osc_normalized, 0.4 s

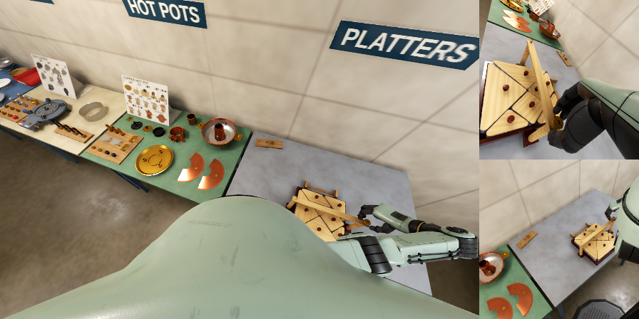R 243 -593 1000, 0 0 -100, 90 43 0, 34, tips 19 30 148, 30 83 150, 8 83 150, -13 49 80. Base. Camera 100 -2 1775, 53 -1 -84, -1 -100 0

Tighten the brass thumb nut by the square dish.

[-0.007, -0.009, 0.001, -0.001, -0.003, 0.079, 0.41, 0.000, 0.000, 0.000, 0.000, 0.000, 0.000, 0.000, -0.007, 0.003, 0.000, 0.000, 0.000, 0.000, 0.000, 0.000]
